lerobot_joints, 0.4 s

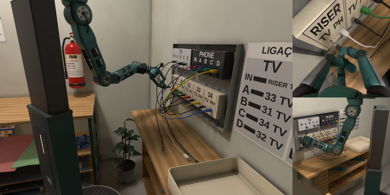R joints 6 13 94 124 48 22, 556 -215 216, 21 -69 -69, -83 26 -50, 13, tips 0 29 107, 7 4 151, -6 3 151. Torso joints 839. Base. Camera -421 -826 493, 75 60 -30, 63 -78 1
{"j1.pos": 5.8, "j2.pos": 13.0, "j3.pos": 93.8, "j4.pos": 124.1, "j5.pos": 48.5, "j6.pos": 22.4, "grip.pos": 9, "thumb_x.pos": 0.0, "thumb_y.pos": 29.5, "thumb_z.pos": 106.6, "index_x.pos": 6.9, "index_y.pos": 4.0, "index_z.pos": 150.9, "middle_x.pos": -5.7, "middle_y.pos": 3.3, "middle_z.pos": 150.9, "t1.pos": 838.9, "forward.pos": 0.0, "left.pos": 0.0, "turn_left.pos": 0.0}

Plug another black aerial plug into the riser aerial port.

{"j1.pos": 6.3, "j2.pos": 14.9, "j3.pos": 93.8, "j4.pos": 128.4, "j5.pos": 52.4, "j6.pos": 19.1, "grip.pos": 0, "thumb_x.pos": 0.0, "thumb_y.pos": 29.4, "thumb_z.pos": 106.2, "index_x.pos": -2.6, "index_y.pos": -1.6, "index_z.pos": 145.1, "middle_x.pos": 4.9, "middle_y.pos": -2.3, "middle_z.pos": 144.1, "t1.pos": 838.9, "forward.pos": 0.0, "left.pos": 0.0, "turn_left.pos": 0.0}
